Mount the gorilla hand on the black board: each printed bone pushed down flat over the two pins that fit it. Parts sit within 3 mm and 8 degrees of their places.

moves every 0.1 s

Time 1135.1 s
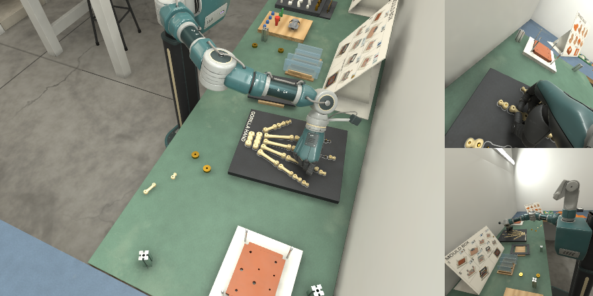C553 R572713385511599493455498411000t518536606i519553608m506545563r490543556l478542551e498649431

hold
R499500501499500499500
R499502501
R499503501499500498500
R500503501499500498500
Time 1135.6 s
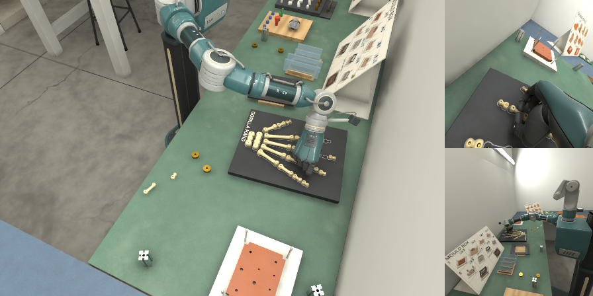C553 R572714385512599492455498411000t518536606i519553608m506545563r490543556l478542551e497650431

hold
hold
hold
Rt500503499i501496498
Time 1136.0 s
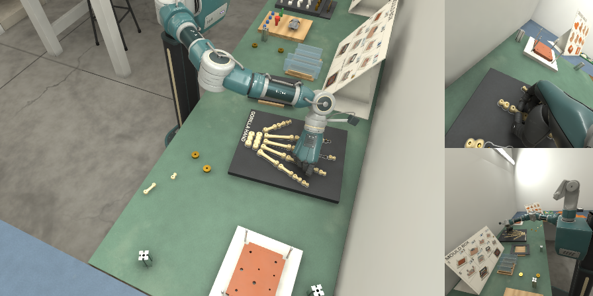C553 R572714385514599491455498411000t518536606i519553608m506545563r490543556l478542551e497650431

Rt500501500i500499500
Rt500499500i500501500
Rt500498500i500502500
Rt500497500i500503500
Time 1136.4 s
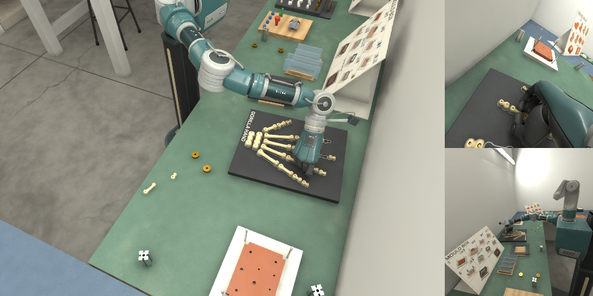C553 R572714385514599491455498411000t518534606i519554608m506545563r490543556l478542551e497650431

R499500501t500497500i499503500
hold
Rt499500500i499504500m500499504r500499502l500499501
R500499502t500502500m500500506r500498506l501497503
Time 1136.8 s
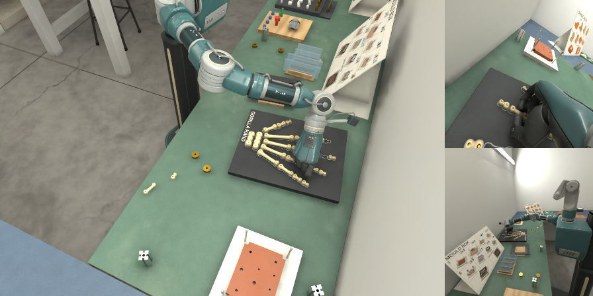C553 R572715385514599491455498411004t518532606i518558608m506544564r490542556l478542551e497650431

R500498502i500502500m500500506r500500505l501498506
R500495502t500502500m500500506r500499503l501499503
R499490502500500501500m500499503r500500502l500500502
R489484501501497502500m500500502r500500502l500500502
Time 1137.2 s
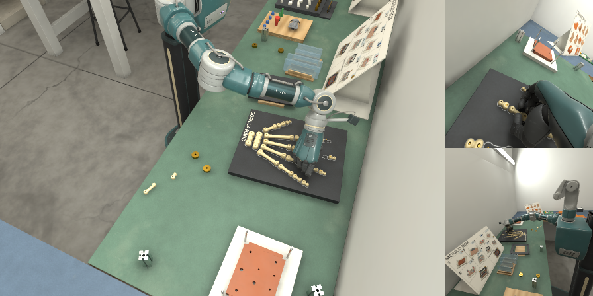C553 R572713385513599491455498411003t518534607i518560608m506544572r490541562l478540555e497649431

R472480499501492502500m500500502r500500502
R453482495501487502500r500500502
R439489493501483501500r500500502l500500502
R432497492501481502500m500500501r500500502
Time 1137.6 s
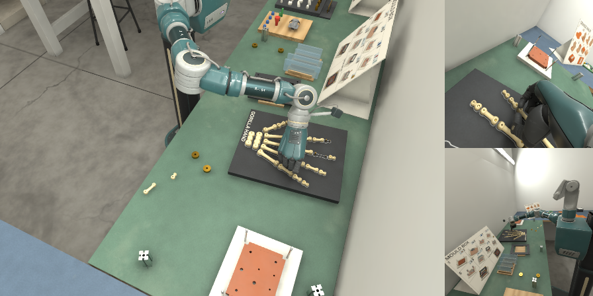C553 R556707383512599494470498405002t518534607i518560608m506543573r490541564l478540558e476645423

R429500493501480502500r500499501l501500501
R429500494501480502500r500499501l501500501
R430499494501480502500
R430499494501480502500
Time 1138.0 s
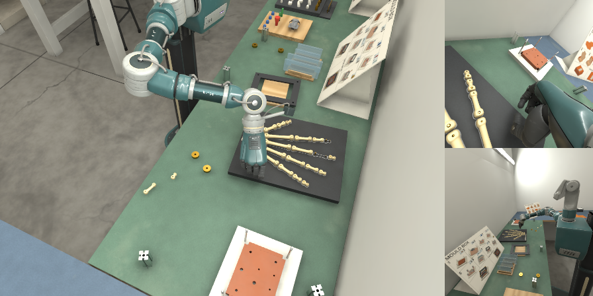C553 R527707380510599498498499400002t518534607i518560608m506543574r490540566l479540559e442645422

R429500494501480502500
R428500495500480502500e428500530
R430500495500480502500
R432501496500480502500
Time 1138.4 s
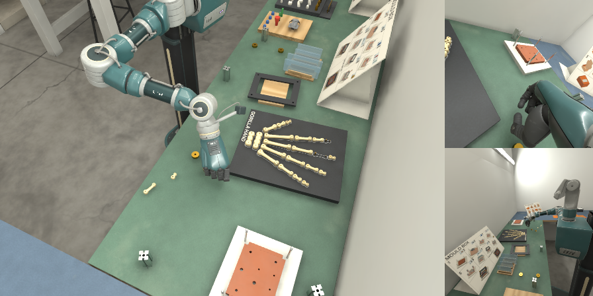C553 R498707378507600501526499403002t518534607i518560608m506543574r490540566l479540560e412645434

R433502496500480502500e450506539
R432503494499479502500e457508539
R431506492499479502500e465508535
R433507491499480502500e473505530
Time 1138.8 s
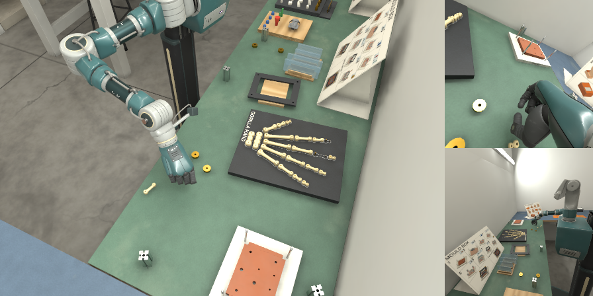C553 R471709375504600502552500414002t518534607i518560608m506543574r490540566l479540560e394648449

R436508492499481502500e481505523
R443507494499483502500e487506517
R453506497499486502500e491507513
R466504499499490502500
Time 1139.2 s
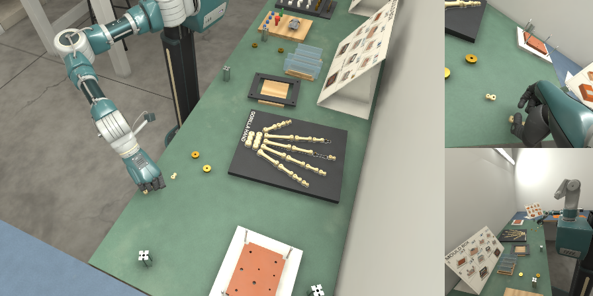C553 R447712372501600502570500429002t518534607i518560608m506543574r490540566l479540560e388650457

R479502499498493502500
R488500499499496502500
hold
hold
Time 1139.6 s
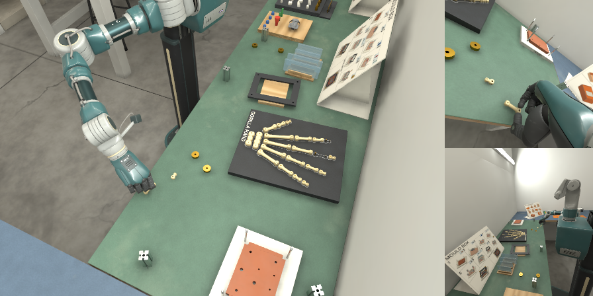C553 R441713371499600501574501433002t518534607i518560608m506543574r490540566l479540560e387651459

hold
hold
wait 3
R502500501
hold
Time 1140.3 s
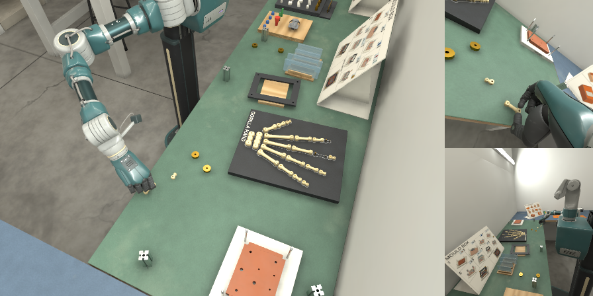C553 R441713371499600501574501433002t518534607i518560608m506543574r490540566l479540560e387651459

hold
hold
R506503499t500497500i499503500
R511507497t500493501i499506500
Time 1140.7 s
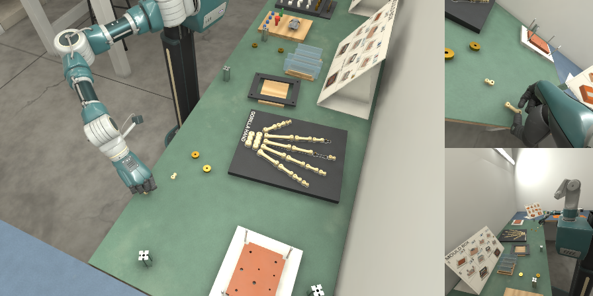C553 R443714371499600501575501433005t518533606i518562608m506543574r490540566l479540560e387651458

R510511497
R505512499t500497500
R501511501t500499499
R500509502
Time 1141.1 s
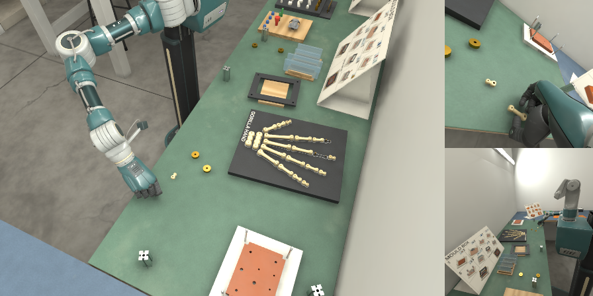C553 R444718370499600501575501433012t518528606i517566608m506543574r490540566l479540560e389650455

R500505501
R500502501
R501500501
hold
hold
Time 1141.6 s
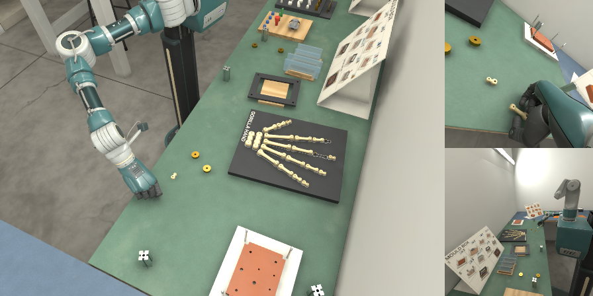C553 R444720370499600501574501433012t518528606i517566608m506543574r490540566l479540560e390650455

Rt500505500i501495500
hold
Ri501495500
Rt500502500i500495500
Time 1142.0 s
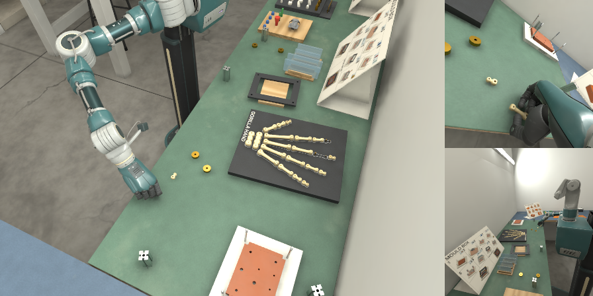C553 R445720370499600501574501433004t518533606i518560608m506543574r490540566l479540560e390650455

Ri500495500
Rt500502500i500495500
Rt500503500i501495500
Rt500503500i501495499
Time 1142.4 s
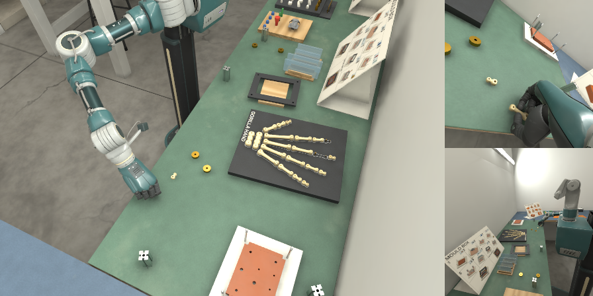C553 R445720370499600501574501433000t518535607i519555609m506543574r490540566l479540560e390650455

Rt500499500i500499499
Rt500502498i500497498m500500499r500500499l500500499
Rt501505497i501495497m500500497r500500497l500500497
Rt501506497i501495497
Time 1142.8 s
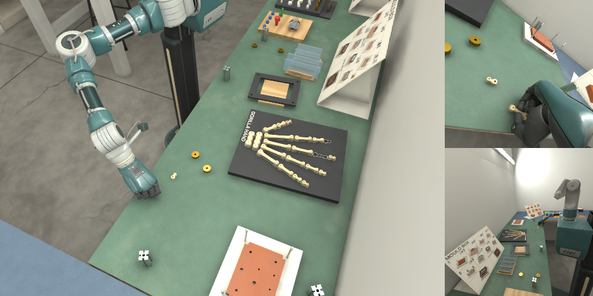C553 R444720370499600501574501433000t518535606i519553608m507543572r490540564l479540558e390650455

Rt501506497i501494497m500500497r500500497l501500497
Rm500500497r500500497
Rm500500497l501501498
Rm500500497r500500497l500500498
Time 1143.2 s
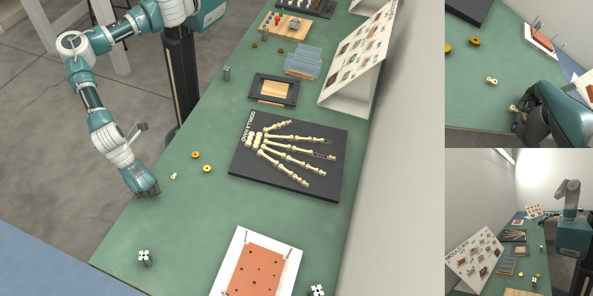C553 R445720370499600501574501433000t518536606i519553608m507544569r490540561l479540555e390650455

R500498501
R500497501m500500497r500501497l500500498
R500494501
R501490502m500500497r500501498l500501498
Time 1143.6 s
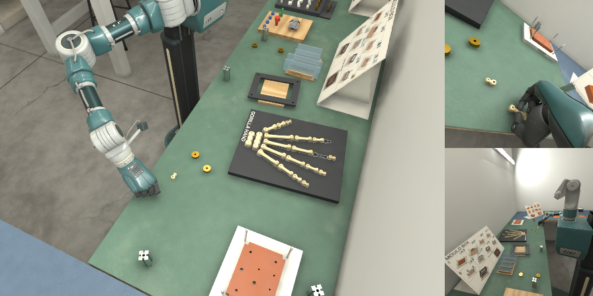C553 R444718370499600501574501433000t518536605i519553608m507544565r490541558l479540552e389650455

R501485501
R501482500
R500484500m500501499r499501499l500501499
R500491501
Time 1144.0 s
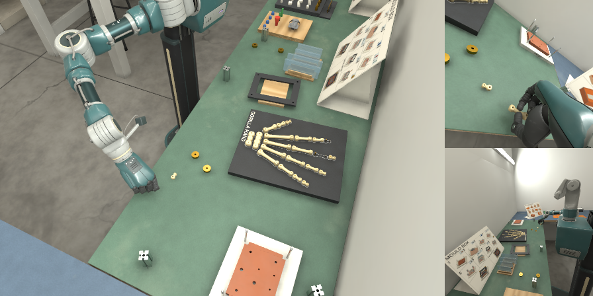C553 R445713369499600501574501433000t518536605i519553608m507544563r490541557l478541551e389650456

hold
hold
R508497503499502500500
R518495505499504500500
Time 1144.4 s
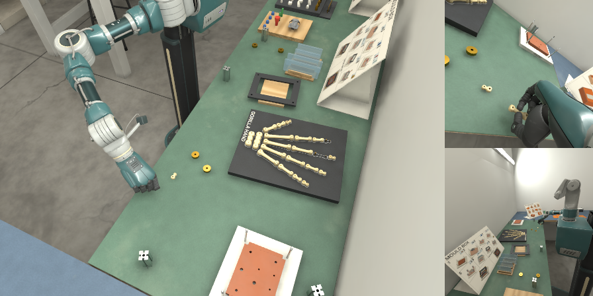C553 R446712370499600500573501432000t518536605i519553608m507545563r490542556l478542551e389650456

R534493508500508500500e505497493
R548493511501511500500e510497487
R559493514500514500500
R564492517500515500500
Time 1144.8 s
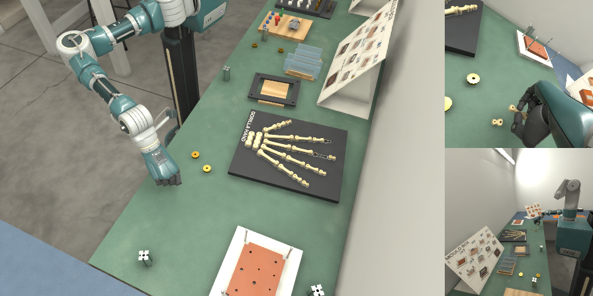C553 R466709374499600501562501421000t518536605i519553608m507545563r490542556l478542551e392648452

R566493518500516499500
R566493518500516499500
R565492516500516499500
R564492514500516500500
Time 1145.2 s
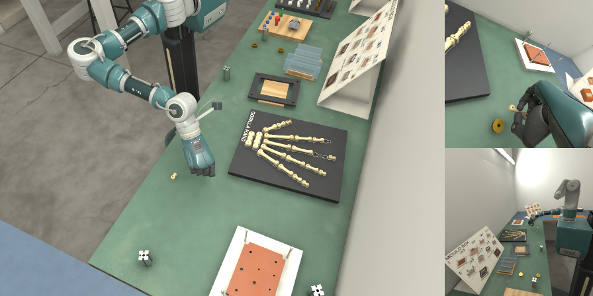C553 R492706380500600501543501410000t518536606i519553608m507545563r490542556l478542551e404646440

R564494513500516500500
R563498514499516499500
R561498515499516499500
R561497516500516499500
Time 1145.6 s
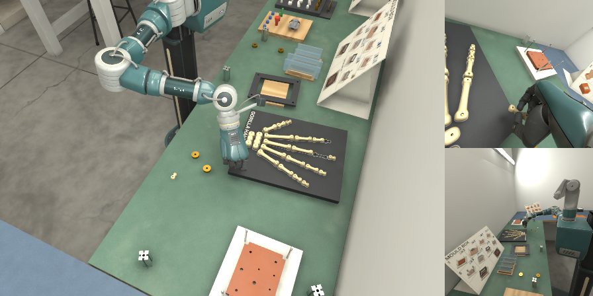C553 R514706385501600500525500403000t518536605i519553608m507545563r490542556l478542551e426645427

R563497516500516500500
R565500515500516500500
R567501515499516500500
R567502516499516500500
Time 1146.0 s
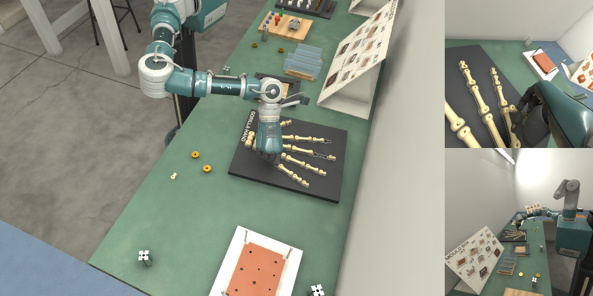C553 R544706391501600500500500400000t518536605i519553608m507545563r490542556l478542551e456646421

R565502515499515500500
R562502513499515499500e577492515
R556503511499514499500e571492520
R550502509499513499500e564500525
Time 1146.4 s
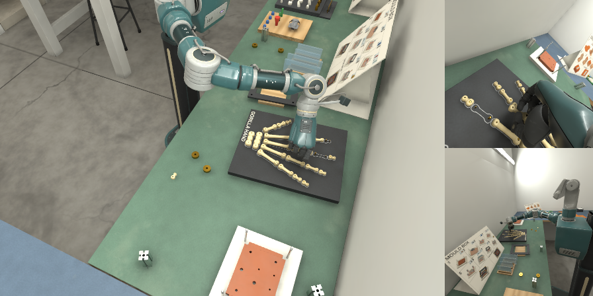C553 R569707395501600499479499402000t518536605i519553608m507545563r490542556l478542551e487644426

R541506508500510500500e552509525
R532507506500508499500
R521505505499505499500
R512502504
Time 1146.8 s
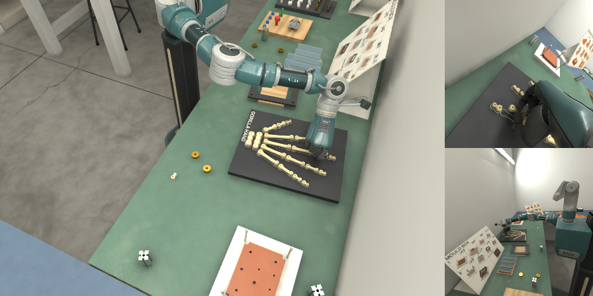C553 R581709397502600499469500405000t518536605i519553608m507545563r490542556l478542551e504648435

R505501502499501500500
hold
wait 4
R499499502
hold
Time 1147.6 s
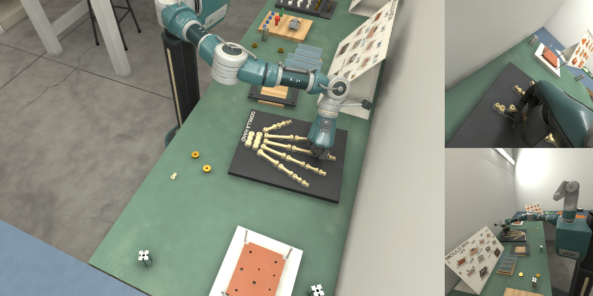C553 R581710397502600499469499405000t518536605i519553608m507545563r490542556l478542551e506648436

hold
hold
R499499503499500499500
R499499505498500497500
hold
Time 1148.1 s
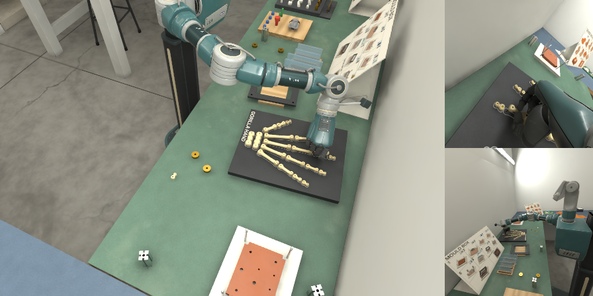C553 R581710398504600497469499405000t518536605i519553608m507545563r490542556l478542551e505648436

R499499502499500499500
hold
R500500502
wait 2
R501501502499499500500t501505499i502493496r500501500
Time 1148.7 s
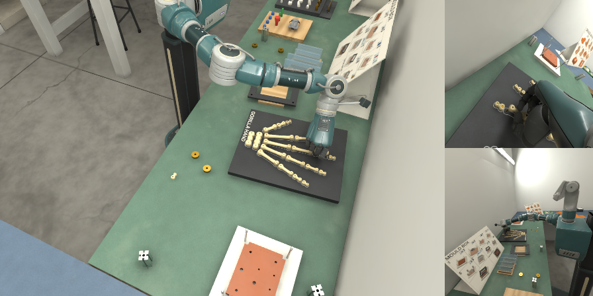C553 R581710398504600497469498405000t518536605i519553608m507545563r490542556l478542551e505648435

R502502503498499500500
R501503503
R500502502
hold
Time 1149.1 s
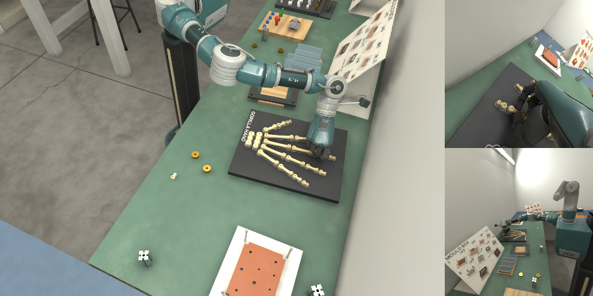C553 R582711398504600495470497405000t518535607i521552608m507545563r490543556l478542551e505649436

R499501500
R499502500
R499503500
R499502501
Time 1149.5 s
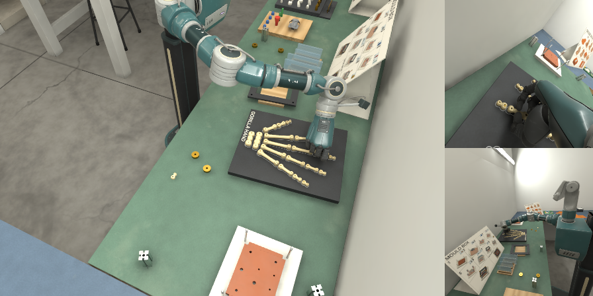C553 R582712398504600495470497405000t518535606i521552608m507545563r490543556l478542551e505649436

hold
hold
R499499502499501498500
R498496502499503496500
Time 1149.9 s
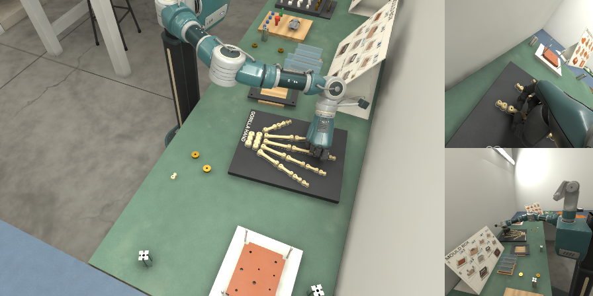C553 R582712398506600494469497405000t518535607i521552608m507545563r490543556l478542551e505649435

R498497502499505496500
R499499501499505498500t502506497i499494496
R500501502499504500500
R499500502500503500500
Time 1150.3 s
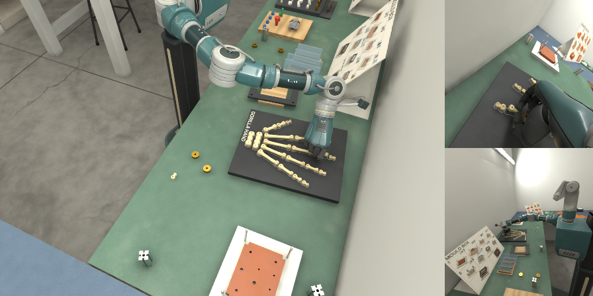C553 R581712398508599493463496407000t519536606i519552608m507545563r490543556l478542551e505650435

R499500502500502500500
R498501501i501495497
R500502501
hold
